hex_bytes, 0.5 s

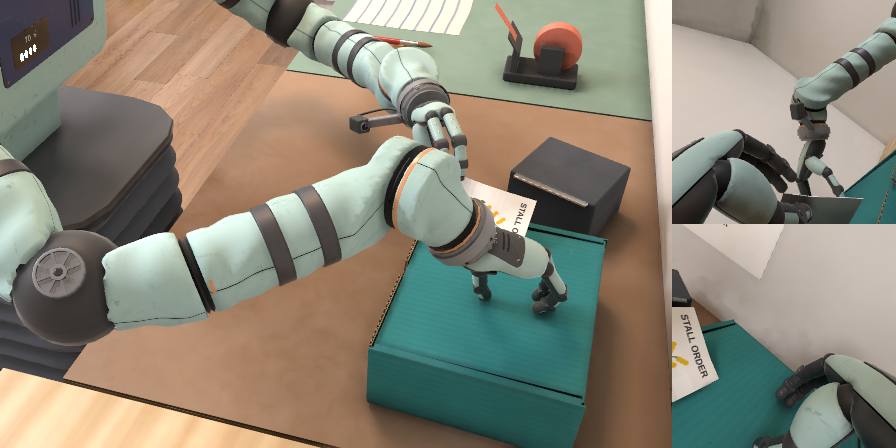R 180 543 552, 11 97 24, 98 -6 -21, 40, tips 12 13 105, 17 65 106, 4 66 105. L 125 495 690, 19 53 -83, -11 85 52, 22, tips 13 -21 105, 18 -56 105, 3 -55 105. Base. Camera 642, 0 63 78, 100 0 0

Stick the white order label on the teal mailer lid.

8008008008008008008118008008008008008008008008007FF7FE7D47FC7F07E7C258027F3800800800800800800800800800800
